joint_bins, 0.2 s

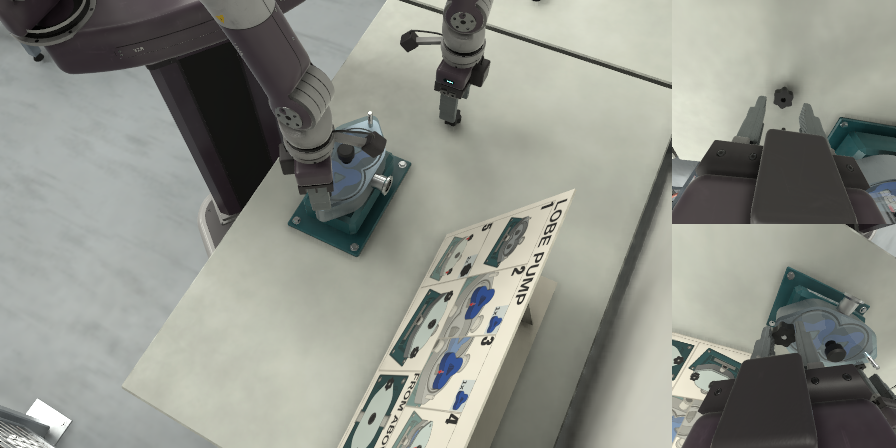R joints -41 41 30 85 -1 24 150, 371 78 136, 1 0 -100, -95 31 -1, 32. L joints 44 23 74 80 5 3 -9, 253 375 57, 0 0 -100, 64 -77 1, 49. Torso joints 893. Base. Camera 852 -23 943, -46 11 -88, 38 92 -8

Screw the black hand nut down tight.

128 128 128 128 128 128 128 75 128 128 128 128 128 128 128 133 128 128 128 128
